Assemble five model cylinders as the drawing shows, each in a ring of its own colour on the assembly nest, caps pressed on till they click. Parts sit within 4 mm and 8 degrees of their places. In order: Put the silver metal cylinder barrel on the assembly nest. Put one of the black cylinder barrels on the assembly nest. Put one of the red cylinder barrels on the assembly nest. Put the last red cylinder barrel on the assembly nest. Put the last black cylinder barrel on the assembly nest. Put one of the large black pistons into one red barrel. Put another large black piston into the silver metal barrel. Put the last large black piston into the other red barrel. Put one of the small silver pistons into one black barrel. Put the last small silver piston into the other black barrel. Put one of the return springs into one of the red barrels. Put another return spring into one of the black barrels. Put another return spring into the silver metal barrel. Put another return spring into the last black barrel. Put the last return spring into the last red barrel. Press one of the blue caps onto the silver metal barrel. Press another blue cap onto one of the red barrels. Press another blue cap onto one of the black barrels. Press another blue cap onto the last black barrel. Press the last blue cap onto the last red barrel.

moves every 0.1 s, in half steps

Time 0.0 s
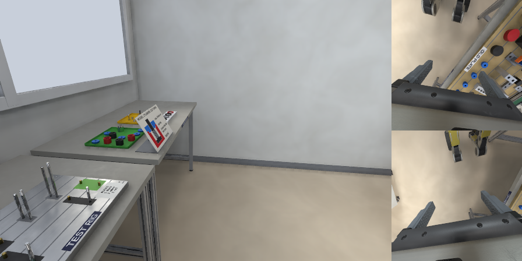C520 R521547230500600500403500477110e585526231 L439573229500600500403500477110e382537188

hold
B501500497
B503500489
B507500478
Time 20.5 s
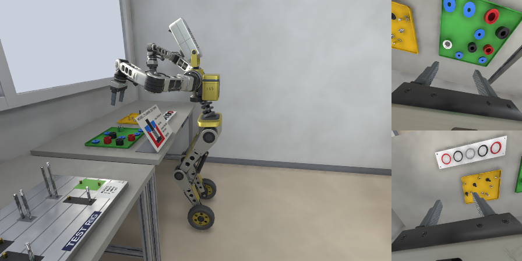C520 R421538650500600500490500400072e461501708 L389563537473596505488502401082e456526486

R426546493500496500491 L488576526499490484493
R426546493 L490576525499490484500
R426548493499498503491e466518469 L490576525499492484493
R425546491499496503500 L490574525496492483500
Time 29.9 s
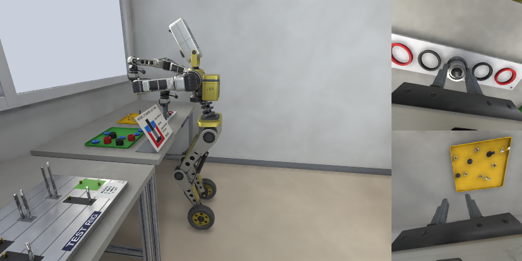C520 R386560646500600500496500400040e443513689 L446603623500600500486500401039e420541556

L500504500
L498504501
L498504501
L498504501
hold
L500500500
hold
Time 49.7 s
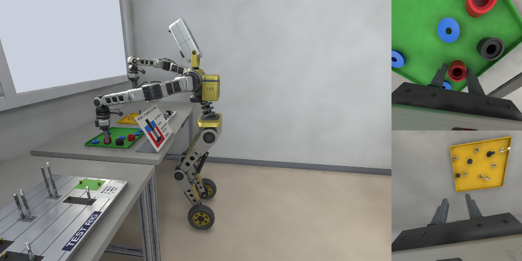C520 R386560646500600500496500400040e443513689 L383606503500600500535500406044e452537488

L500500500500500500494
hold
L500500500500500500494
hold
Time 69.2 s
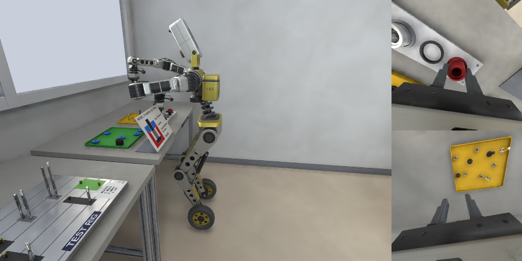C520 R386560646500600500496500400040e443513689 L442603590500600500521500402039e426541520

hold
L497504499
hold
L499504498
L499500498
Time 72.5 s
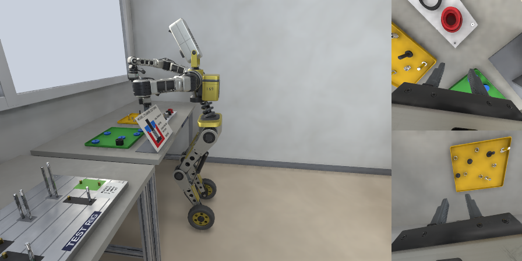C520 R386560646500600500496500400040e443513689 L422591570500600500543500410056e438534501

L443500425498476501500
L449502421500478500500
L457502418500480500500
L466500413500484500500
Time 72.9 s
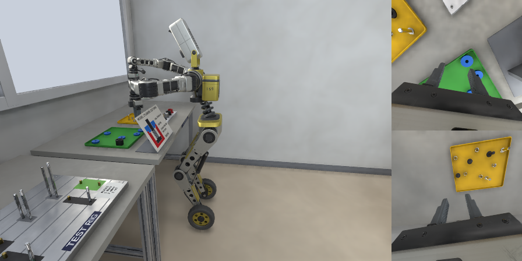C520 R386560646500600500496500400040e443513689 L411592553500600500557500418056e447534492

L473498410498488501500e549492462
L480500409498490501500
L484500408500492500500
L486498407500492500500
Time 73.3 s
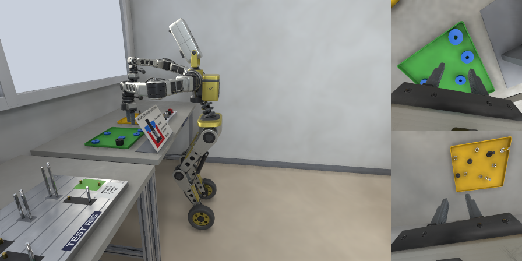C520 R386560646500600500496500400040e443513689 L407591533500600501562500422056e459534484

L486498407498492501500
L484500408498492501500
L484502408500492500500
L484506413500494500500
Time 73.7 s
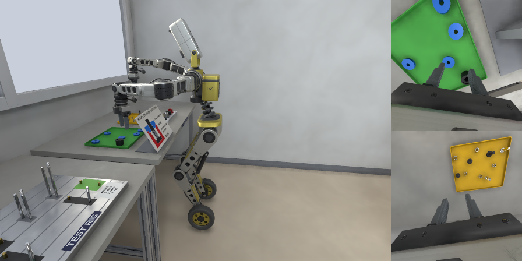C520 R386560646500600500496500400040e443513689 L404591513500600501567500426056e468534480

L487510420498494501500
L488516434498494501500
L492524446
L495532463499498498500
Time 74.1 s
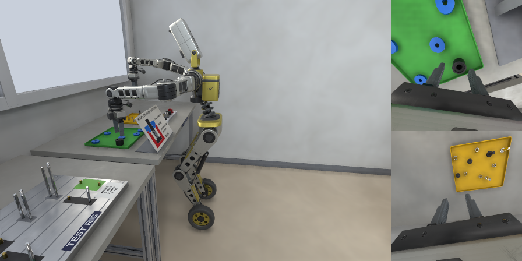C520 R386560646500600500496500400040e443513689 L402596499500600500569500428056e471534479

L498536478500498500500
L499540491
L499538498
L499532503
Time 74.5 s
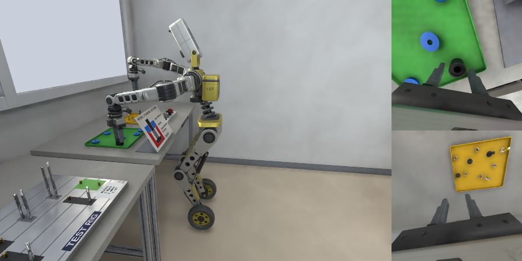C520 R386560646500600500496500400040e443513689 L402604497500600500570500428056e471535479

L501522502
L502512499
hold
hold
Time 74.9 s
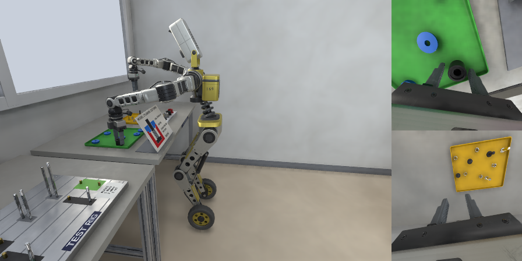C520 R386560646500600500496500400040e443513689 L402606497500600500570500428056e470536479

L498498501500500500494
hold
L500500500500500500494
hold
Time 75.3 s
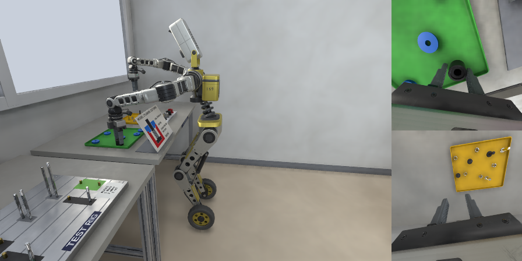C520 R386560646500600500496500400040e443513689 L402606497500600500570500428044e470536479

L500500500500500500494
hold
L500500500500500500494
hold
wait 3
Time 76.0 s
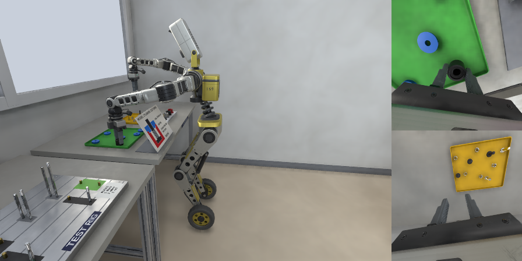C520 R386560646500600500496500400040e443513689 L402606497500600500570500428039e470536479

hold
L500488500
L500476500
L499462503
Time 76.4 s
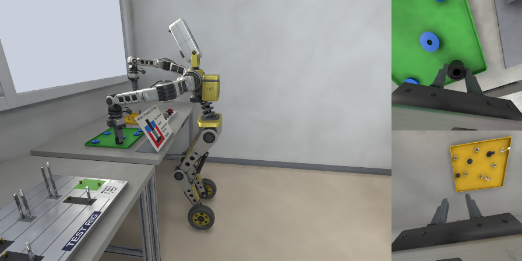C520 R386560646500600500496500400040e443513689 L402603497500600500570500428039e471535479

L500454504
L501454513
L505462526
L509470544500502500500
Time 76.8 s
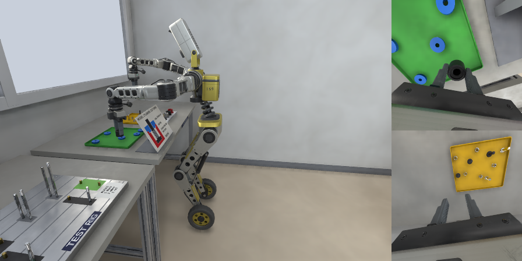C520 R386560646500600500496500400040e443513689 L403594502500600500570500428039e471534479

L511476562500504500500
L514486577499504498500e482494505
L516494587500506500500
L518498591500506500500
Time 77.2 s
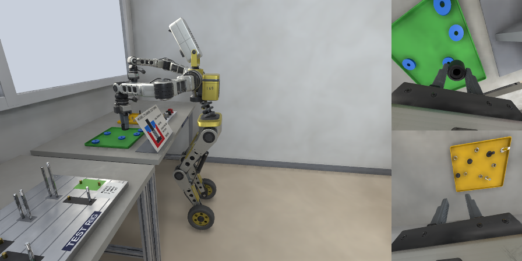C520 R386560646500600500496500400040e443513689 L406591519499600500567500425039e468533480

L519500592502504499500
Re502500499 L516500592502504499500e456496521
L516500592500506500500
L516498592500506500500
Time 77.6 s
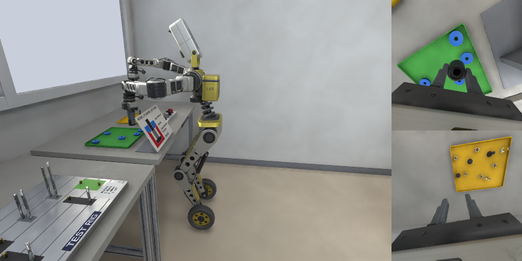C520 R386560646500600500496500400040e443513689 L409591539500600499564500423039e459533484

L519500592502506499500
L522502590502508499500
L526502588500510500500
L532500587500514500500
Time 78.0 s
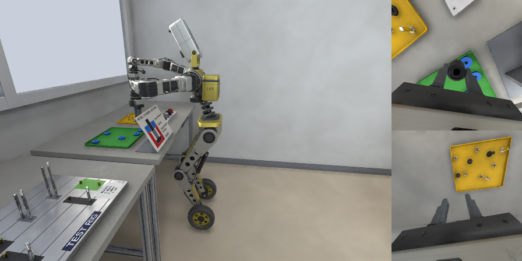C520 R386560646500600500496500400040e443513689 L414591558500600499559499419039e447534492

L536498586500516500500e448494545
L543498582502520499500
L546500580502522499500
L550502577502524499500
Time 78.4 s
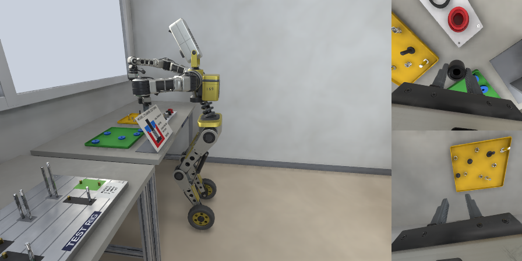C520 R386560646500600500496500400040e443513689 L423591576500600500546500411039e436533503

L551500576500524500500
L554500577500526500500
L554500577500526500500
L551504572502524499500
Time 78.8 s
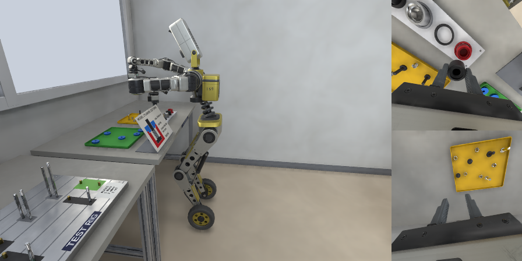C520 R386560646500600500496500400040e443513689 L435591592500600499528499404039e426534519

L546508568502522499500e472500575
L539514558502518499500
L531518549501516502500
L524524534500512500500
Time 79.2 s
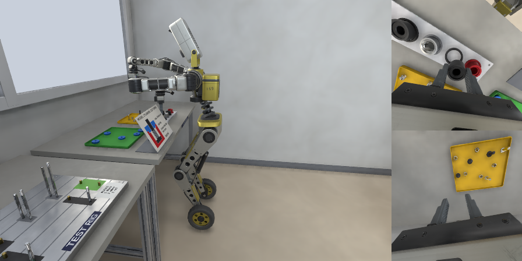C520 R386560646500600500496500400040e443512689 L443594604500600500515500401039e421535534

L517528523500508500504
L508526512
L502520503
L500510500
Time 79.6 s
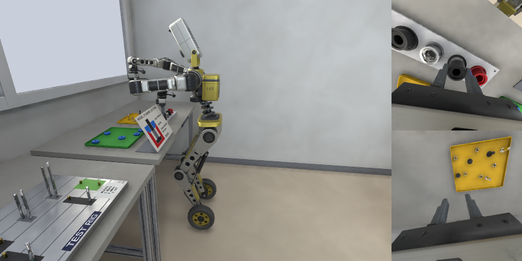C520 R386560646500600500496500400040e443512689 L444600606500600500513500401038e421539539

hold
L500500500
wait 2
L500502500
L500506500
L500508500
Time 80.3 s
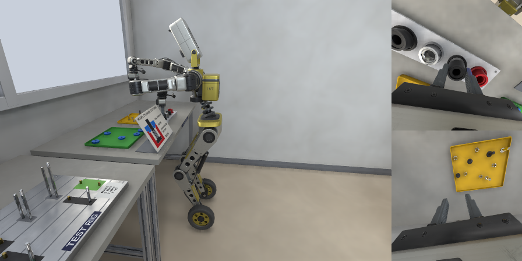C520 R386560646500600500496500400040e443512689 L444600606500600500513500401038e421539539

L500508500
L500508500
L500508500
L500508500
